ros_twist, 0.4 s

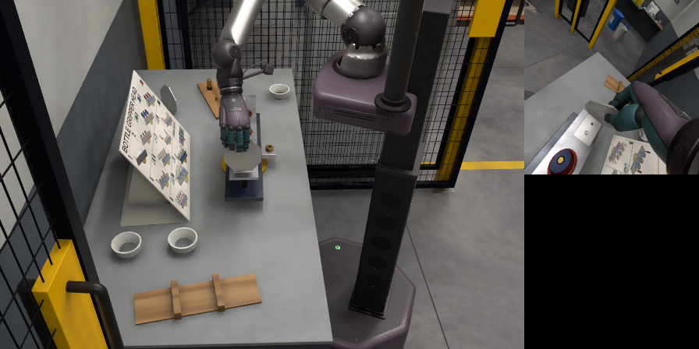R 293 270 227, -2 0 -100, -52 86 1, 0, tips 15 40 124, 20 53 125, 4 52 125, -13 49 121, -28 49 110. Base. Camera -146 1282 1033, 27 -72 -63, -93 -36 0

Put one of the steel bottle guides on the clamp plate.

twist: {linear: {x: -0.002, y: -0.001, z: -0.010}, angular: {x: 0.00, y: 0.00, z: 0.00}}
gripper: {position: 0.000}
thumb: {thumb_x: 0.000, thumb_y: 0.000, thumb_z: 0.000}
index: {index_x: 0.000, index_y: 0.000, index_z: 0.000}
middle: {middle_x: 0.000, middle_y: 0.000, middle_z: 0.000}
ring: {ring_x: 0.000, ring_y: 0.000, ring_z: 0.000}
little: {little_x: 0.000, little_y: 0.000, little_z: 0.000}
cmd_vel: {linear: {x: 0.000, y: 0.000}, angular: {z: 0.000}}
